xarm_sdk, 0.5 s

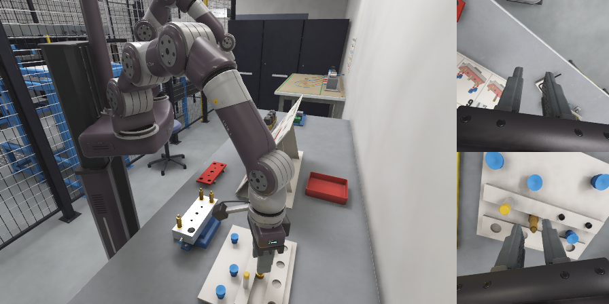R 366 -571 916, 0 0 -100, 0 100 0, 28. L 386 133 1086, 0 0 -100, 5 100 0, 30. Base. Camera 247 -892 1353, 13 88 -47, 99 -14 0
right.set_servo_cartesian([366.2, -570.8, 915.7, 180.0, 0.2, 179.9])
right.set_gripper_position(252)
left.set_servo_cartesian([386.2, 132.9, 1086.0, 179.9, -0.2, 177.1])
left.set_gripper_position(268)
base.move(0.0, 0.0, 0.0)

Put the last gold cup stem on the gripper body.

right.set_servo_cartesian([366.3, -571.2, 894.3, 180.1, 0.3, 179.9])
left.set_servo_cartesian([386.1, 133.2, 1086.0, 180.0, -0.2, 177.1])
base.move(0.0, 0.1, 0.0)
